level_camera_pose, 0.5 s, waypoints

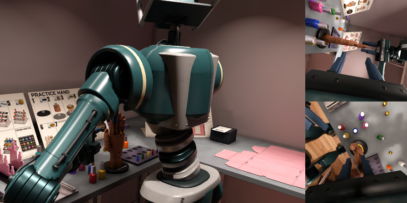R -142 304 1179, 0 100 0, -66 0 76, 28. L -172 344 1045, 26 0 97, 0 -100 0, 56. Base. Camera 527, 1 18 98, 100 -7 0
R465576545500600500434500576028 L457586511526500597500400500056 B500500500

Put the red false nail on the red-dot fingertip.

R465570545500600500435500576028
